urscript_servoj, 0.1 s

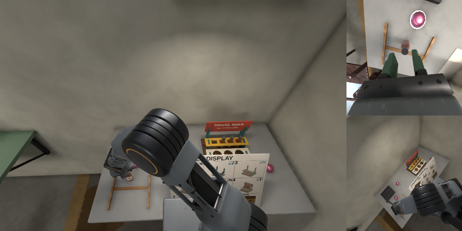R joints -59 38 111 -22 20 54, 322 382 925, 22 11 -97, 42 -91 0, 36. Torso joints 592. Base. Camera 19 164 1620, 68 -2 -73, -3 -100 0
servoj([-1.0215, 0.6703, 1.9386, -0.3864, 0.3507, 0.9352])
rq_move(158)
set_torso([0.592])
set_base([0.000, 0.000, 0.0000])

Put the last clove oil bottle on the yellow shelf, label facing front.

servoj([-1.0197, 0.6876, 1.9324, -0.3977, 0.3409, 0.9496])
set_base([0.000, 0.000, -0.0004])
